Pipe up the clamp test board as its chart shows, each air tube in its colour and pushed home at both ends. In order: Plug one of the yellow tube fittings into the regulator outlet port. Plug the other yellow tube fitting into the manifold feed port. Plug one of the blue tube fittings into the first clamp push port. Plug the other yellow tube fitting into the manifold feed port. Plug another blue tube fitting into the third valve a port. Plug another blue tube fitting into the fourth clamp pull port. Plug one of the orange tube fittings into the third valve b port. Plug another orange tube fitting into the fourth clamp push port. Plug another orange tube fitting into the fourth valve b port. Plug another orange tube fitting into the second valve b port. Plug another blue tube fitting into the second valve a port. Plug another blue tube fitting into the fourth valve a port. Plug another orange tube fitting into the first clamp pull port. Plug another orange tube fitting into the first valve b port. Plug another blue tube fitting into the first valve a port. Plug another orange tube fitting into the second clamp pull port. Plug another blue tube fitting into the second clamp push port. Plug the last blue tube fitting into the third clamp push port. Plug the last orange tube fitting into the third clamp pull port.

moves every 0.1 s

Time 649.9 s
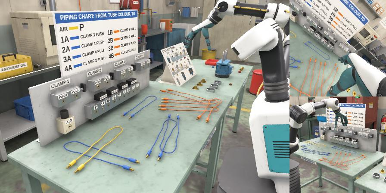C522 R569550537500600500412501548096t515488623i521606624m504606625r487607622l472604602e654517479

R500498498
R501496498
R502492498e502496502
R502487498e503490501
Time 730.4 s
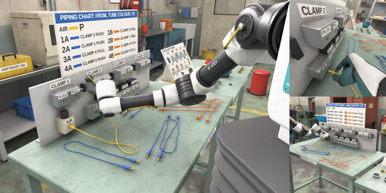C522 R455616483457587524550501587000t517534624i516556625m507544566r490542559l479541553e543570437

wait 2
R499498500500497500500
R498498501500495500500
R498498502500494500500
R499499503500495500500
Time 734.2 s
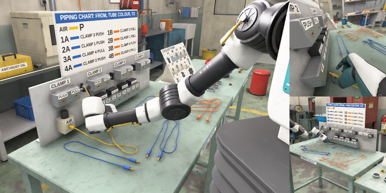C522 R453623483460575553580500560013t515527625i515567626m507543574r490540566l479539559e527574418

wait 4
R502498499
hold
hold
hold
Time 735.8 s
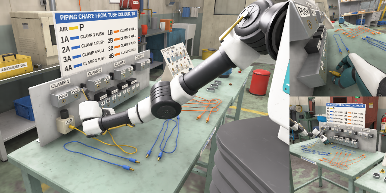C522 R452628485464575555584500555013t515527625i515567626m507543574r490540566l479539559e518570413

R501503499
R502502499
R502502499500501500500t499499500
hold
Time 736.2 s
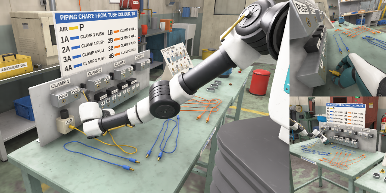C522 R452629485463574556584500554013t516527625i516567626m507543574r490540566l479539559e517569412

Rt498499499
Ri499501499
hold
Rt498504500i499496500
Rt499503501i500498501
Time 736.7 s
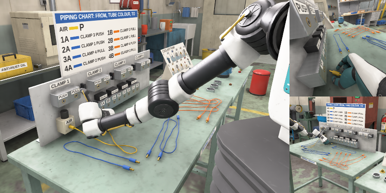C522 R452629485464574556584500554012t516527624i515566625m507543574r490540566l479539559e516569412

Ri500497501
Rt499504500i500494500
Rt499505500i500493500
Rt499506499i500492499
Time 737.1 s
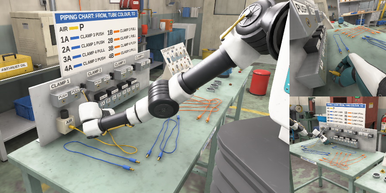C522 R452629485464574556584500554006t516532625i516562626m507543574r490540566l479539559e516569412

Rt499505500i501492500
Rt499505500i501492500
Rt499502500i500496500
Rt499503498i500494497m500500499
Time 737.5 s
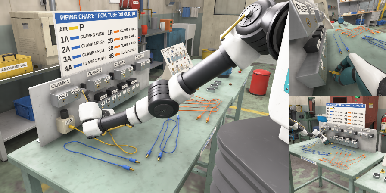C522 R452629485464574556584500554001t517535625i516557627m507543574r490540566l479539559e516569412

Rt499506497i501491496m500500497r500500497l501501498
Ri501492496
Rt500510498i502490497m500500497r500500497l501500497
Rm500500497r500500497l500500498
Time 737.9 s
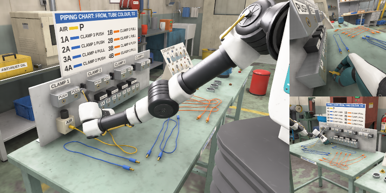C522 R452629485464574556584500554000t516534624i516556626m507543571r490540563l479539557e516569412

Rm500500497l500500498
Rm500500497r500500497l500500498
hold
R502501499m500500497r500501498l500501498
R502498499
